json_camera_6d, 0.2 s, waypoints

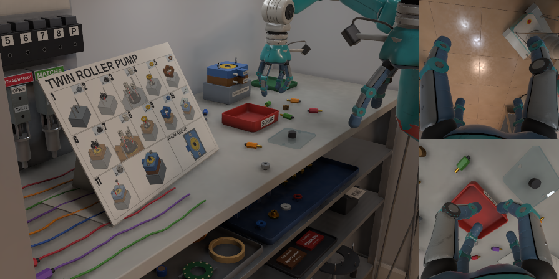R 183 -148 1352, 0 93 38, -58 31 -75, 62, tips 0 -24 123, 24 0 123, 0 51 124, -24 0 123. L 272 -32 667, -1 93 37, -19 -37 91, 126, tips 0 73 123, 73 0 123, 0 -73 123, -73 0 123. Base. Camera 484, 1 -93 -37
{"right": {"position": [0.183, -0.148, 1.352], "rotation": [0.814, 0.224, -0.536, -0.581, 0.307, -0.754], "gripper": 0.062, "thumb": [0.000, -0.024, 0.123], "index": [0.024, 0.000, 0.123], "middle": [0.000, 0.051, 0.124], "ring": [-0.024, 0.000, 0.123]}, "left": {"position": [0.272, -0.032, 0.667], "rotation": [-0.981, 0.068, -0.182, -0.194, -0.368, 0.909], "gripper": 0.126, "thumb": [0.000, 0.073, 0.123], "index": [0.073, 0.000, 0.123], "middle": [0.000, -0.073, 0.123], "ring": [-0.073, 0.000, 0.123]}, "base": [0.000, 0.000, 0.000]}

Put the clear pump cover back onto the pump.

{"right": {"position": [0.195, -0.125, 1.329], "rotation": [0.814, 0.221, -0.537, -0.581, 0.305, -0.755], "gripper": 0.052, "thumb": [0.000, -0.025, 0.123], "index": [0.024, 0.000, 0.123], "middle": [0.000, 0.040, 0.123], "ring": [-0.025, 0.000, 0.123]}, "left": {"position": [0.272, -0.032, 0.667], "rotation": [-0.981, 0.069, -0.182, -0.194, -0.369, 0.909], "gripper": 0.126, "thumb": [0.000, 0.073, 0.123], "index": [0.073, 0.000, 0.123], "middle": [0.000, -0.073, 0.123], "ring": [-0.073, 0.000, 0.123]}, "base": [0.000, 0.000, 0.000]}
